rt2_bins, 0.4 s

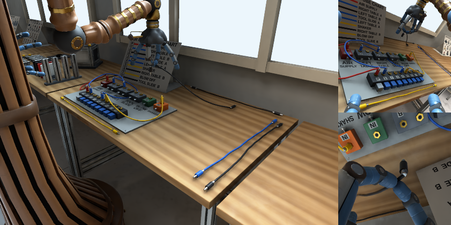R 544 -113 193, 0 0 -100, 91 42 0, 0, tips 0 -9 166, 121 0 175, 0 10 166, -121 0 174. L 123 298 244, 84 -55 2, -19 -26 95, 195, tips 0 110 179, 110 0 179, 0 -109 179, -109 0 179. Camera -220 -1006 505, 63 64 -44, 72 -70 0

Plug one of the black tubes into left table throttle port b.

0 127 173 124 128 128 117 255 128 128 128 128 128 128 128 128 128 128 128 128 128 128 128 128 128 128 0 128 128 128 128 128 128 128 128 128 128 128 128
